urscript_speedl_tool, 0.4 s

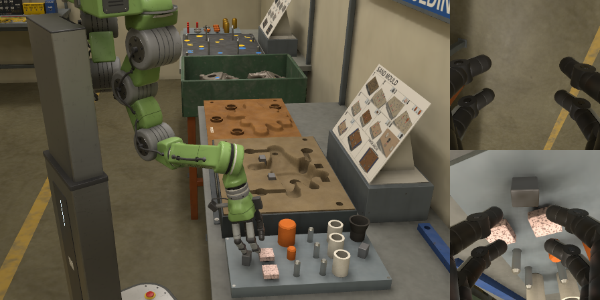R 73 788 1067, 26 96 -6, 24 0 97, 39, tips 18 -28 147, 18 27 147, -18 27 146, -18 -27 146. L -508 695 1978, 0 100 0, -97 0 -26, 63, tips 18 39 147, 18 -39 147, -18 -39 147, -18 39 147. Base. Camera 891, 0 43 90, 100 0 0

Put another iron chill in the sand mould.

speedl(in_tool([0.005, -0.001, 0.013, 0.00, 0.00, 0.00]), a=5) # right
rq_move(176) # right
set_thumb([0.000, 0.000, 0.000]) # right
set_index([0.000, 0.000, 0.000]) # right
set_middle([0.000, 0.000, 0.000]) # right
set_ring([0.000, 0.000, 0.000]) # right
speedl(in_tool([0.000, 0.000, 0.000, 0.00, 0.00, 0.00]), a=5) # left
rq_move(128) # left
set_thumb([0.000, 0.000, 0.000]) # left
set_index([0.000, 0.000, 0.000]) # left
set_middle([0.000, 0.000, 0.000]) # left
set_ring([0.000, 0.000, 0.000]) # left
set_base([0.000, 0.000, 0.000])
